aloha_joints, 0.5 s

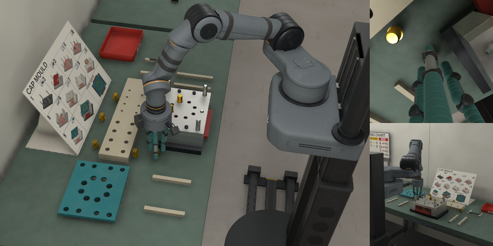R joints 57 -87 65 87 -9 33 16, 505 70 38, -1 -1 -100, 10 -99 1, 33. Torso joints 874. Base. Camera 275 1214 1304, 9 -71 -70, -99 -16 4
[0.997, -1.510, 1.126, 1.526, -0.154, 0.579, 0.271, 0.26, 0.874, 0.000, 0.000, 0.000]

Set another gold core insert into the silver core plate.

[1.005, -1.513, 1.137, 1.525, -0.137, 0.559, 0.264, 0.00, 0.874, 0.000, 0.000, 0.000]
